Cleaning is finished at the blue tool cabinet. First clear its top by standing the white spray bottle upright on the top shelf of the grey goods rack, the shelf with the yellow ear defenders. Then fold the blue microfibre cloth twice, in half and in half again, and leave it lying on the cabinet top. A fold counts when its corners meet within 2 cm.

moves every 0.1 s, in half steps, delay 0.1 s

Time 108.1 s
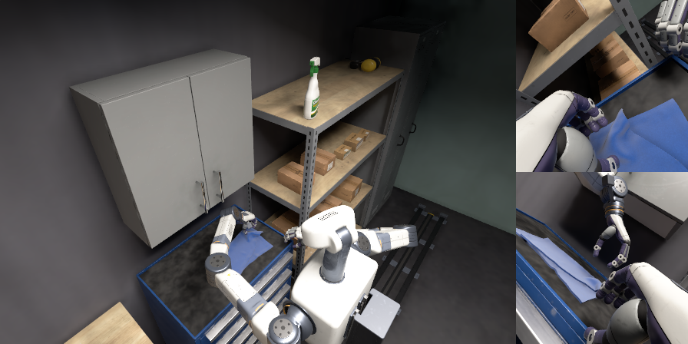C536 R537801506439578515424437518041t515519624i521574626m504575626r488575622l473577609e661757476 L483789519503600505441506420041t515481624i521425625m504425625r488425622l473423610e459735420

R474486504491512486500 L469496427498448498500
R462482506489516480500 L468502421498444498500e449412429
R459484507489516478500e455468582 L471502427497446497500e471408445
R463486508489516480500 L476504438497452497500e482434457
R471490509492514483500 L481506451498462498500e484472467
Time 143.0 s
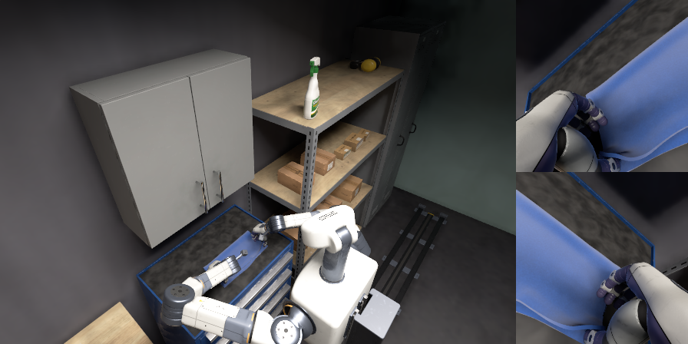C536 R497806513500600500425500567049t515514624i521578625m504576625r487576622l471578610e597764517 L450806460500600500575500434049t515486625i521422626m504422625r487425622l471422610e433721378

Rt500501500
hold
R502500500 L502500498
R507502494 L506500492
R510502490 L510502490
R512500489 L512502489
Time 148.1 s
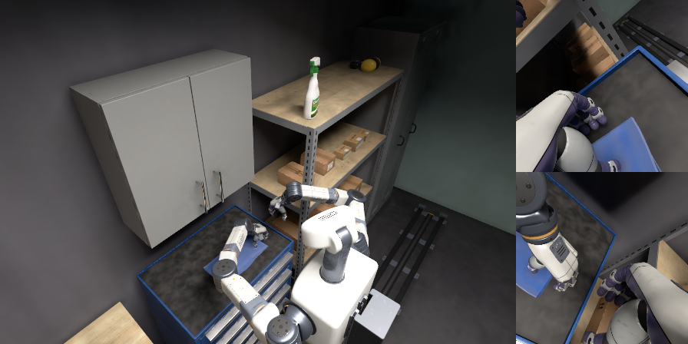C536 R522768522512599495428512569050t515514624i521579625m504579625r487580622l472582609e612744520 L497809517500600500434500425050t515486625i521421626m504421625r488421622l473418609e464747422

hold
Lt501494500i500506500m500505500r500505500l500504500
L498506498t500494500
Li500506500m500505500r500505500l500504500
Lt500494500i500507500m500505500r500506500l500504500
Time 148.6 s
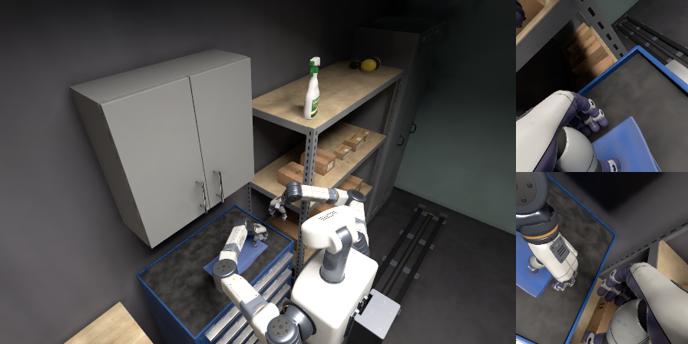C536 R522768522512599495428512569050t515514624i521579625m504579625r487580622l472582609e612744520 L497809516500600500433500426044t515484625i521426626m504425625r488425622l473422609e464747422

L500506502i500507500m500505500r500506500l500504500
Lt500495500i500507500m500505500r500506500l500504500
Lt500494500i500507500m500505500r500506500l500504500
Lt501494500i500507500m500505500r500506500l500504500
Lt501493500i500507500m500505500r500506500l500505500
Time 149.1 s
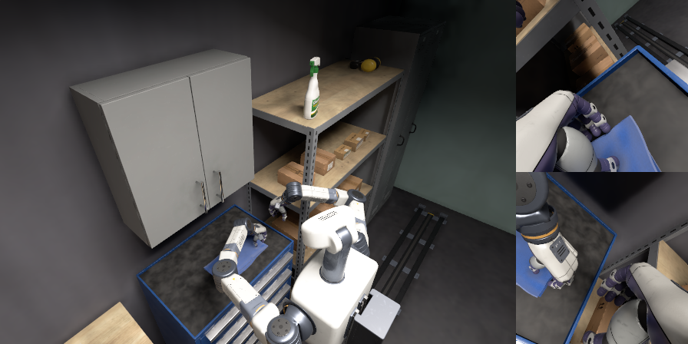C536 R522768522512599495428512569050t515514624i521579625m504579625r487580622l472582609e612744520 L497809516500600500433500426031t514481625i521437626m504433626r488434622l473428609e464747422

Lt501492499i500507499m500505499r500506500l500505500
Lt501491499i500508499m500506500r500506500l500505500
Li500507499m500505500r500506500l500505500
Lt500493500i500505500m500505500r500506499l500506500
Lt500494500i500505500m500505500r500506499l500506500
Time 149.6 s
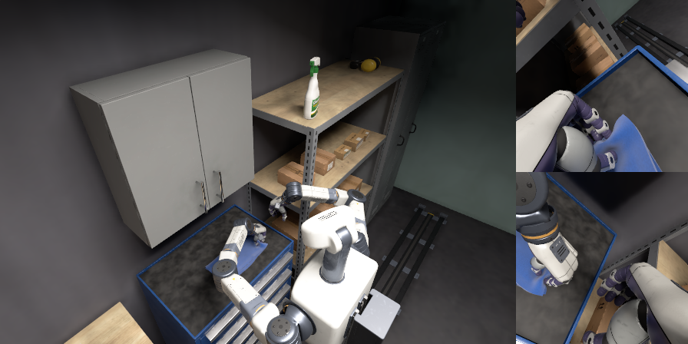C536 R522768522512599495428512569050t515514624i521579625m504579625r487580622l472582609e612744520 L497809516500600500433500426014t515474625i521448626m504442625r488445622l472437610e464747422

Lt500493500i500505499m500505500r500506500l500506500
Lt501492500m500505500l500506500
Lt501497499m500506500r500505500l500506500
Lm500506500l500506500
Lt501495499l500506500
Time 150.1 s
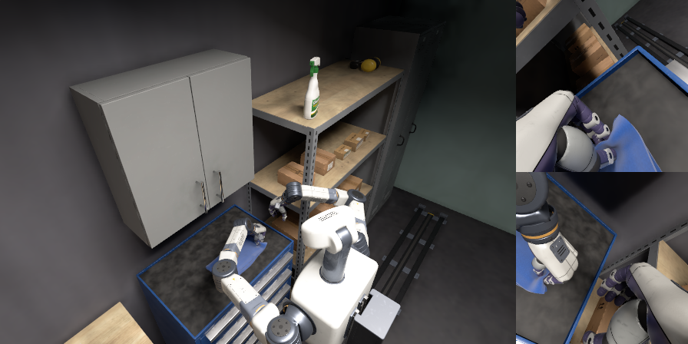C536 R522768522512599495428512569050t515514624i521579625m504579625r487580622l472582609e612744520 L497809516500600500433500426007t514472625i521452625m504449626r488452622l472446610e464747422

Lt502480495i499507497m500503497
Lt503468489i498514493m501505495
L498504500t505460482i497519490m501508494
L498490498t505463483
L497474497
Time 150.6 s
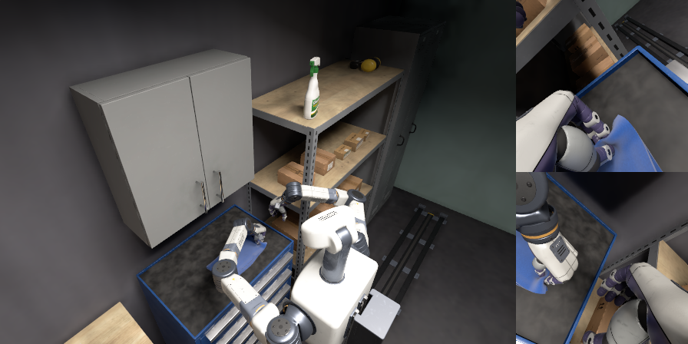C536 R522768522512599495428512569050t515514624i521579625m504579625r487580622l472582609e612744520 L497809516500600500433500426000t514466624i521451625m505450625r488453622l472451610e464747422

L492460492
L486452485e472464486
L483448481e472462484
L486454483
L492472490
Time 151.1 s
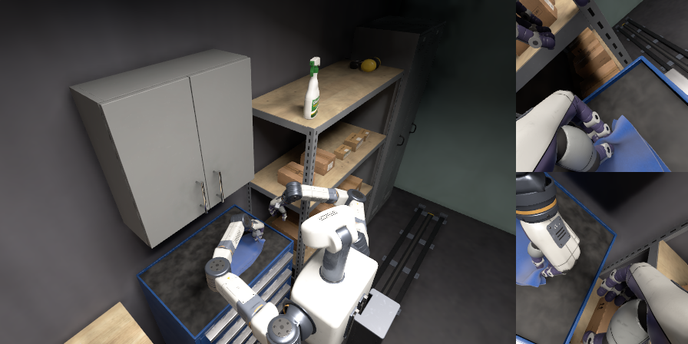C536 R522768522512599495428512569050t515514624i521579625m504579625r487580622l472582609e612743520 L494798513500600500433500426000t514465624i522451625m505450625r488454622l472451610e459741419

L497490497
hold
hold
hold
L483482481
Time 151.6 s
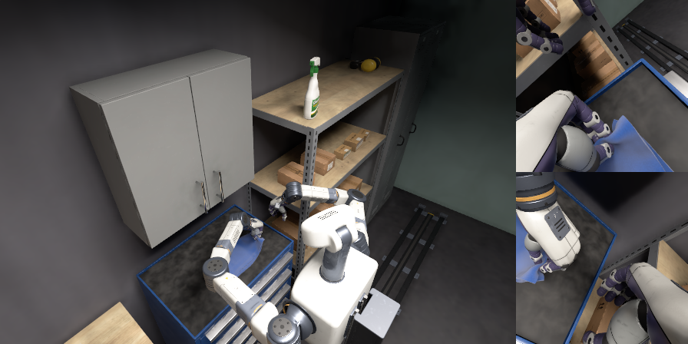C536 R522768522512599495428512569050t515514624i521579625m504579625r487580622l472582609e612743520 L493796512500600500433500426000t514465624i522451625m505450625r488454622l472451610e457739417

L466466460
L450454444
L442454435e444472435
Re498502500 L439462430e445474430
L437472428e450486425
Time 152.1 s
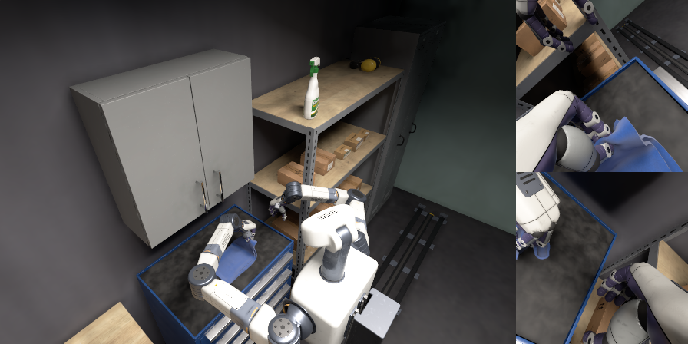C536 R521768522512599495428512569050t515514624i521579625m504579625r487580622l472582609e612743520 L482786500500600500433500426000t514465624i522451625m505450625r488454622l472451610e447734407

Re498504500 L438496426e454500424
L437512428e462508424
Re496508501 L442532433e468518431
L448536444
L458546450
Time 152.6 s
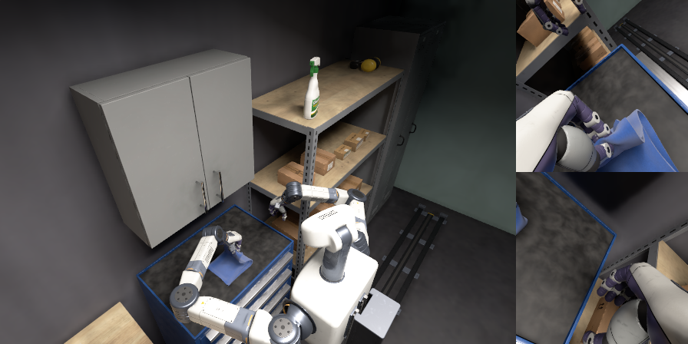C536 R522768522512599495428512569050t515514624i521579625m504579625r487580622l472582609e612743520 L466788481500600500433500426000t514465624i522451625m505450625r488454622l472451610e435734387

L462546457
L467550462
L473544469
L483526481
hold
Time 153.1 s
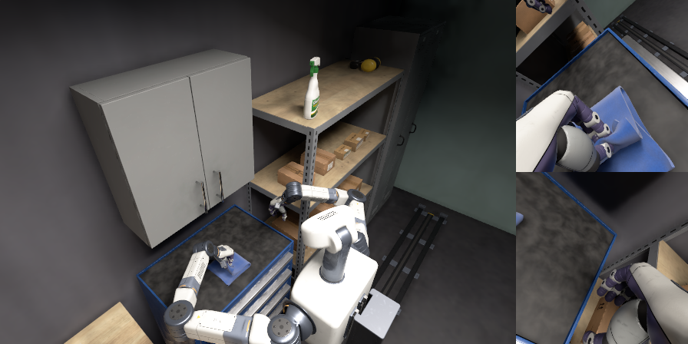C536 R521768522512599495428512569050t515514624i521579625m504579625r487580622l472582609e612743520 L458800471501600500433500426000t514465624i522451625m505450625r488454622l472451610e432742375

hold
hold
hold
L510480510
L520462518e502476516
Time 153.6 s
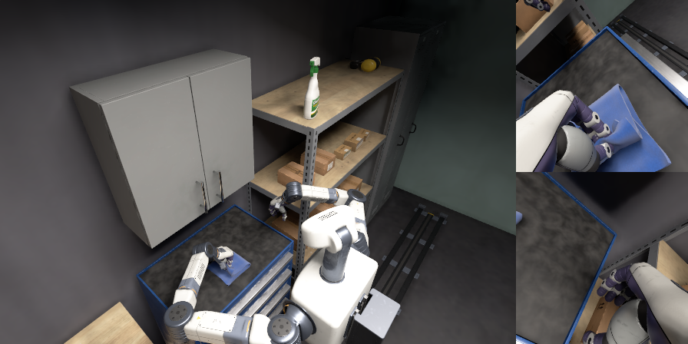C536 R522768522512599495428512569050t515514624i521579625m504579625r487580622l472582609e612743520 L458799472500600500433500426000t514465624i522451625m505450625r488454622l472451610e432741375

L529452526e503470524
L531456528e505470532
L532462532
L531470530
L523488521
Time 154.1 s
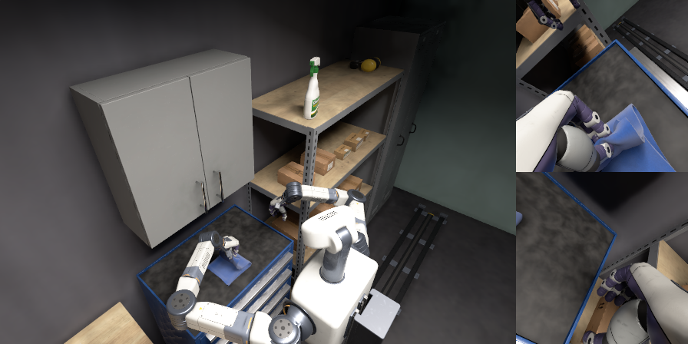C536 R522768522512599495428512569050t515514624i521579625m504579625r487580622l472582609e612744520 L466788479500600500433500426000t514465624i522451625m505450625r488454622l472451610e434735383

L515504511
L503522495
L490532484
L480538476
L477540472
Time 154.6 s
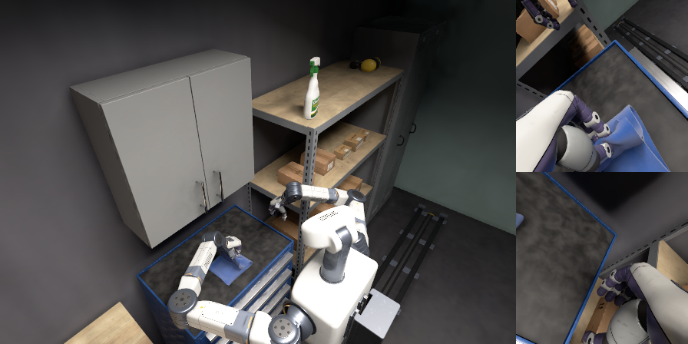C536 R522768522512599495428512569050t515514624i521579625m504579625r487580622l472582609e612744520 L466794478500600500433500426000t514465624i522451625m505450625r488454622l472451610e434738382

L477536472
L480532476
L489520486
L497508495
hold
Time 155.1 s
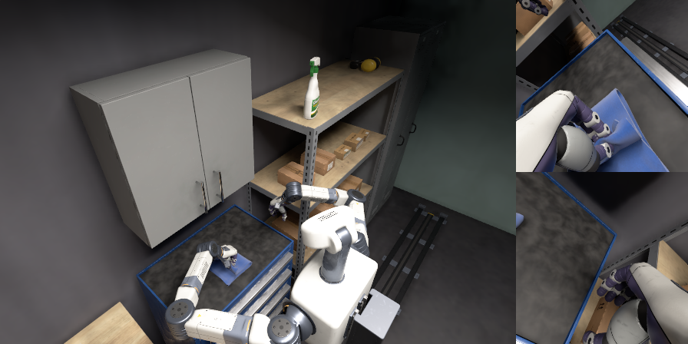C536 R522768522512599495428512569050t515514624i521579625m504579625r487580622l472582609e612744520 L462800473500600500433500426000t514465624i522451625m505450625r488454622l472451610e433741377

hold
hold
L494508493
L491516486
L491522486e498500490
L494520491e499500496
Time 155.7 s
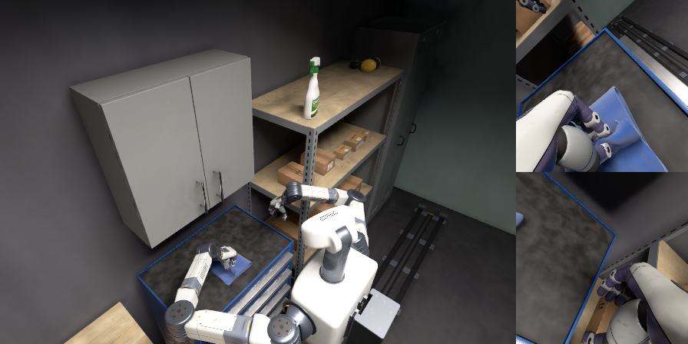C536 R522768522512599495428512569050t515514624i521579625m504579625r487580622l472582609e612744520 L461802471500600500433500426000t514465624i522451625m505450625r488454622l472451610e433742375

L497512497e500502498
Le500504500
hold
hold
hold
L500488498
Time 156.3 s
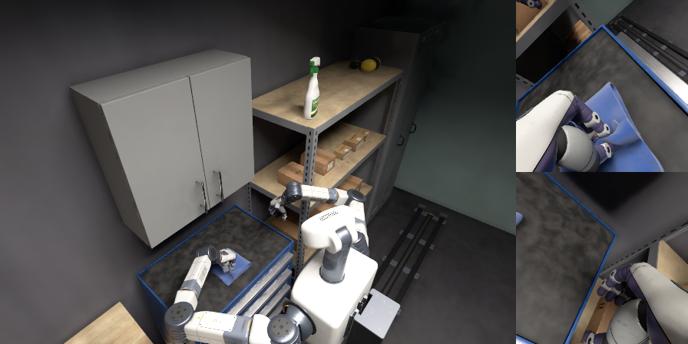C536 R522768522512599495428512569050t515514624i521579625m504579625r487580622l472582609e612744520 L460804470500600500433500426000t514465624i522451625m505450625r488454622l472451610e432742375

L498478498
L495482495
L494496493
L495512495
L498522498
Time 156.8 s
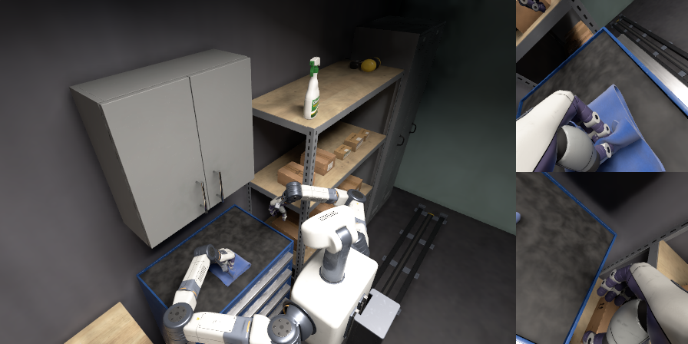C536 R522768522512599495428512569050t515514624i521579625m504579625r487580622l472582609e612744520 L459802469500600500433500426000t514464624i522451625m505450625r488454622l472451610e432741373

L500516500
hold
hold
hold
L500502500t504470486i497516492m500506497r499496501l500497500
Lt502490495i499498499m499491500r499486502l498486502
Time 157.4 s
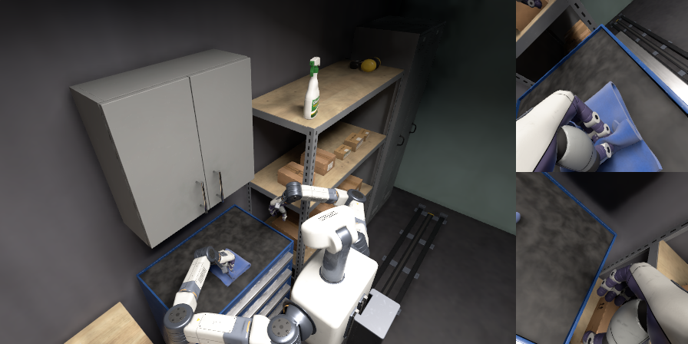C536 R522768522512599495428512569050t515514624i521579625m504579625r487580622l472582609e612744520 L459804469500600500433500426000t514464624i522451625m504450625r488454622l472451610e432743373

Lt501513500i500475502m500478501r499468502l499473501
Lt500523501i500471500m500477501r500472499l501476500
L500500500t500526502i499475499m500484500r502479498l502482498
Lt500513501i499489499m500489500r502488497l502491498
Lt500504500r501495499l501495499
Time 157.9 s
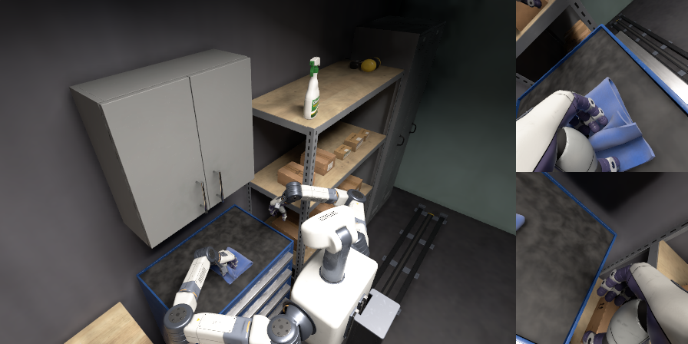C536 R522768522512599495428512569050t515514624i521579625m504579625r487580622l472582609e612744520 L459805469500600500433500426048t515486624i521421625m504425625r488420622l472421610e432743373

Lr499501500
Lt500499500
hold
L497500497
L494502493
